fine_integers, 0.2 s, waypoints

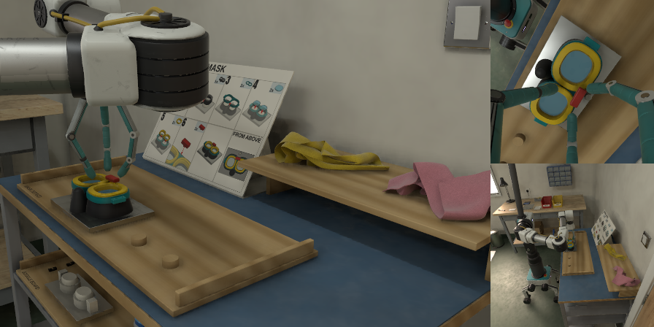R 467 -29 93, 0 0 -100, 100 6 0, 47, tips 0 -30 200, 26 15 200, -26 15 199. Base. Camera 89 -921 380, 60 75 -28, 78 -63 1
46672,-2879,9263,-21514,-22862,30,4748,0,-2996,19980,2634,1514,19975,-2617,1482,19937,0,0,0

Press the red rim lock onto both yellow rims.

46697,-2924,10121,-21520,-22856,31,6897,0,-4386,19980,3759,2178,19975,-3741,2200,19937,3,11,0
